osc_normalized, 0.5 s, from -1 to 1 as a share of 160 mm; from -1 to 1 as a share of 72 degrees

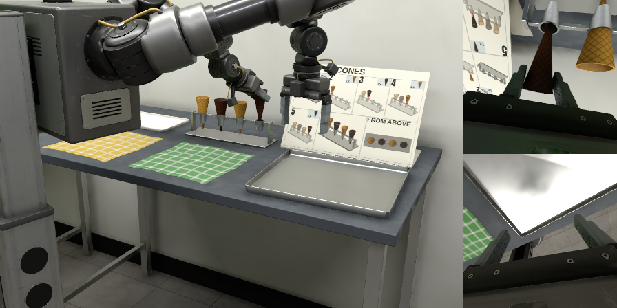R 501 -350 1033, 0 0 -100, 0 -100 0, 110. L 738 7 1013, 82 1 -57, -1 100 0, 45. Base. Camera -501 -1083 1369, 67 67 -32, 70 -71 0

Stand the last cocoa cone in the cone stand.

[0.000, 0.000, 0.000, 0.000, 0.000, 0.000, -1.00, 0.005, 0.004, -0.239, 0.000, 0.000, 0.000, 0.21, 0.000, 0.000, 0.000]
